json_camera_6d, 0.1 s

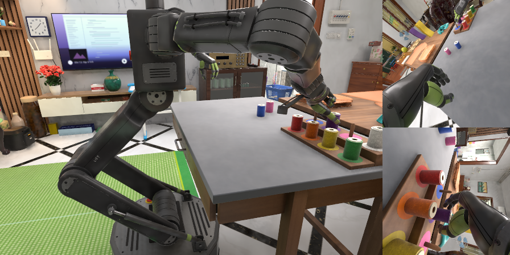R 472 -33 733, 75 65 13, 15 -37 92, 48, tips 15 15 124, 24 78 125, 6 78 125, -10 40 65, -21 40 59. L 97 -281 1225, 10 95 29, -86 -7 51, 30, tips 15 -25 124, 21 -69 126, 4 -69 125, -12 -69 122, -28 -72 109. Base. Camera 1041, -2 -94 -33
{"right": {"position": [0.472, -0.033, 0.733], "rotation": [-0.642, 0.670, 0.373, 0.153, -0.366, 0.918], "gripper": 0.048, "thumb": [0.015, 0.015, 0.124], "index": [0.024, 0.078, 0.125], "middle": [0.006, 0.078, 0.125], "ring": [-0.010, 0.040, 0.065], "little": [-0.021, 0.040, 0.059]}, "left": {"position": [0.097, -0.281, 1.225], "rotation": [-0.502, 0.302, -0.810, -0.859, -0.065, 0.508], "gripper": 0.030, "thumb": [0.015, -0.025, 0.124], "index": [0.021, -0.069, 0.126], "middle": [0.004, -0.069, 0.125], "ring": [-0.012, -0.069, 0.122], "little": [-0.028, -0.072, 0.109]}, "base": [0.000, 0.000, 0.000]}

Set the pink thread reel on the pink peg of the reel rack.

{"right": {"position": [0.471, -0.036, 0.732], "rotation": [-0.642, 0.670, 0.374, 0.153, -0.366, 0.918], "gripper": 0.048, "thumb": [0.015, 0.015, 0.124], "index": [0.024, 0.078, 0.125], "middle": [0.006, 0.078, 0.125], "ring": [-0.010, 0.040, 0.065], "little": [-0.021, 0.040, 0.059]}, "left": {"position": [0.097, -0.281, 1.225], "rotation": [-0.502, 0.300, -0.811, -0.859, -0.065, 0.508], "gripper": 0.030, "thumb": [0.015, -0.025, 0.124], "index": [0.021, -0.069, 0.126], "middle": [0.004, -0.069, 0.125], "ring": [-0.013, -0.069, 0.122], "little": [-0.028, -0.072, 0.109]}, "base": [0.000, 0.000, 0.000]}
